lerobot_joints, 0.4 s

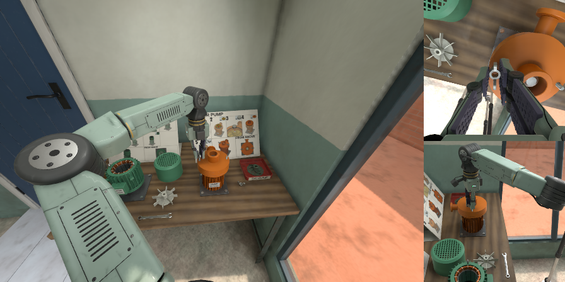R joints -46 113 84 95 66 94 -63, 730 -47 207, 0 1 -100, 21 -98 -1, 15. Torso joints 611. Base. Camera 243 -16 599, 82 -15 -56, -18 -98 0
{"j1.pos": -45.7, "j2.pos": 113.3, "j3.pos": 83.8, "j4.pos": 94.9, "j5.pos": 66.4, "j6.pos": 94.0, "j7.pos": -63.1, "grip.pos": 12, "t1.pos": 610.9, "forward.pos": 0.0, "left.pos": 0.0, "turn_left.pos": 0.0}

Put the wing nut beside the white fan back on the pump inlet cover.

{"j1.pos": -45.6, "j2.pos": 112.9, "j3.pos": 84.2, "j4.pos": 95.1, "j5.pos": 66.8, "j6.pos": 93.6, "j7.pos": -63.1, "grip.pos": 0, "t1.pos": 610.9, "forward.pos": 0.0, "left.pos": 0.1, "turn_left.pos": 0.0}
